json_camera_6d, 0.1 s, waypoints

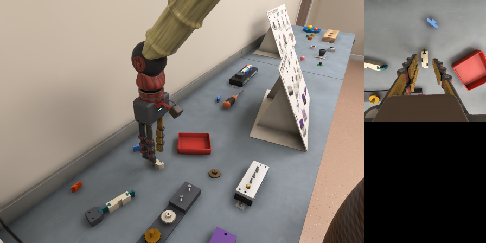R -82 84 725, -2 83 56, 56 -46 69, 36. Camera 537, 2 -83 -56
{"arm": {"position": [-0.082, 0.084, 0.725], "rotation": [-0.830, -0.327, 0.452, 0.557, -0.456, 0.694], "gripper": 0.036}}

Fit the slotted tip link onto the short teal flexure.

{"arm": {"position": [-0.080, 0.097, 0.731], "rotation": [-0.825, -0.335, 0.456, 0.565, -0.449, 0.692], "gripper": 0.032}}
